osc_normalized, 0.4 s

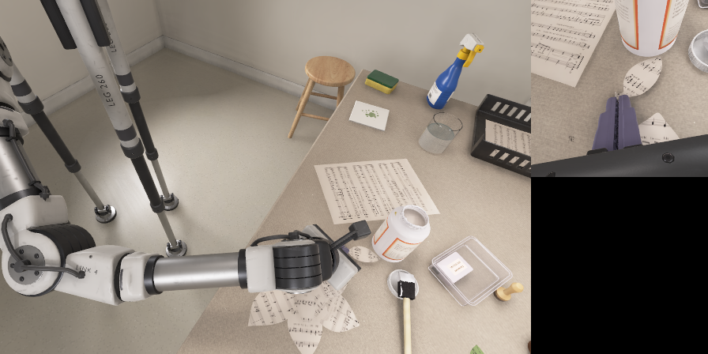R 601 585 777, -27 65 -71, 92 39 1, 2. Camera 797 329 1324, -59 22 -77, 28 96 6

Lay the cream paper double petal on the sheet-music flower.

[0.000, -0.012, 0.119, 0.000, 0.000, 0.000, 1.00]
